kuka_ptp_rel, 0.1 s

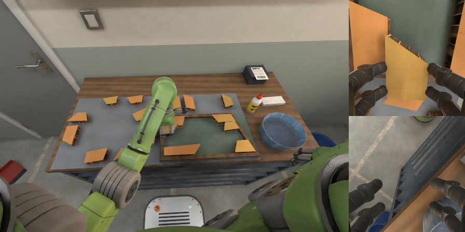R joints 66 -35 96 53 116 153 9, 229 -529 109, 0 0 -100, 75 66 0, 64, tips 18 -40 147, 18 40 147, -18 40 147, -18 -40 146. L joints -27 -21 88 46 61 -149 92, 442 17 99, -1 2 -100, -100 -8 0, 52, tips 18 34 146, 18 -34 146, -18 -35 146, -18 35 146. Torso joints 750. Base. Head -3 56. Camera 103 -5 704, 56 -2 -83, -5 -100 0

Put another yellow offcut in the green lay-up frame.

R: PTP_REL {A1 -0.01, A2 -0.05, A3 0.03, A4 0.03, A5 -0.01, A6 0.01, A7 0.00}
R: GRIP(64.0)
L: PTP_REL {A1 -0.50, A2 0.59, A3 -0.20, A4 -0.51, A5 -0.24, A6 0.30, A7 0.26}
L: GRIP(36.9)
